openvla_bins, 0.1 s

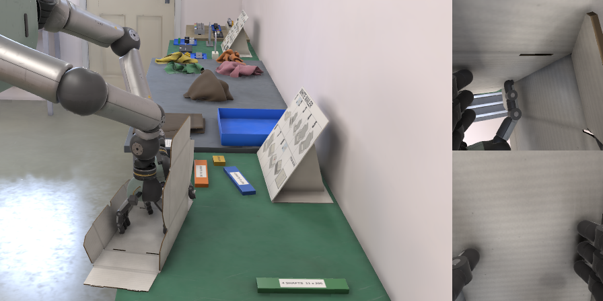R -217 205 1553, -5 94 34, -99 -9 11, 99, tips 0 -59 145, 23 56 146, 0 58 146, -23 56 146. L -160 140 1650, 28 76 -58, 96 -24 15, 109, tips 0 64 146, 23 -62 146, 0 -63 147, -23 -62 147. Base. Camera 758, 4 -94 -35

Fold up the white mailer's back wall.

128 128 128 128 128 128 171 128 128 128 128 128 128 128 128 128 128 128 128 128 128 128 128 128 128 215 128 128 128 128 128 128 128 128 128 128 128 128 128 128 128
